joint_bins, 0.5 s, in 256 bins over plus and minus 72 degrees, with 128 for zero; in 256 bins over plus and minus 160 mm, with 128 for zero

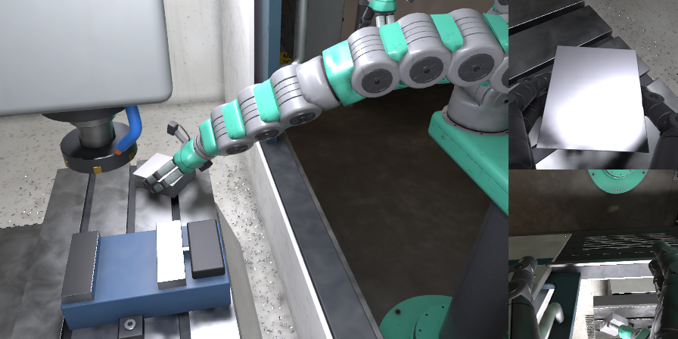R joints 4 -3 -2 29 3 25 -95, 379 -228 255, 0 0 -100, 0 100 0, 126, tips 0 -75 146, 12 74 147, -12 74 147. L joints -41 21 17 13 26 6 37, 883 -149 25, 61 -43 -67, -58 -82 0, 89, tips 0 55 145, 12 -51 147, -12 -51 147. Camera 837 711 639, -15 -80 -59, -98 19 0

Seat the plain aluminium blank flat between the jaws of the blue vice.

128 128 128 128 128 128 128 255 128 128 128 128 128 128 128 128 128 125 128 132 125 131 133 115 150 128 128 128 128 128 128 128 128 128
